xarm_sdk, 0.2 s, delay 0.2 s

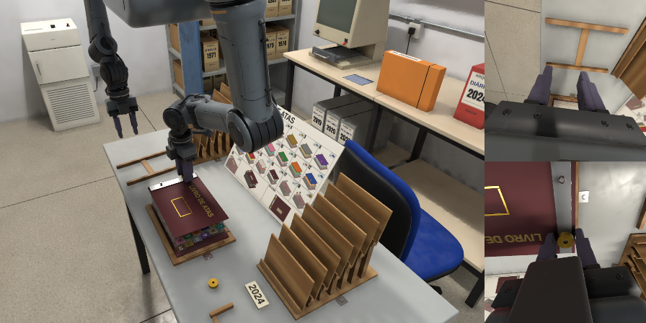R 47 78 108, 0 1 -100, -13 99 1, 33. L -60 333 163, 0 -15 -99, 100 0 0, 41. Base. Camera -231 -797 773, 40 72 -57, 88 -48 0
right.set_servo_cartesian([47.1, 78.0, 108.5, 179.6, 0.2, -172.5])
right.set_gripper_position(299)
left.set_servo_cartesian([-59.8, 332.8, 162.9, -180.0, 8.4, 89.9])
left.set_gripper_position(373)
base.move(0.0, 0.0, 0.0)

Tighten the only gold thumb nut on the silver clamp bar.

right.set_servo_cartesian([47.6, 77.7, 108.4, 180.0, 0.2, -117.9])
left.set_servo_cartesian([-59.9, 333.1, 163.0, -179.9, 8.3, 89.9])
base.move(0.0, 0.1, 0.0)
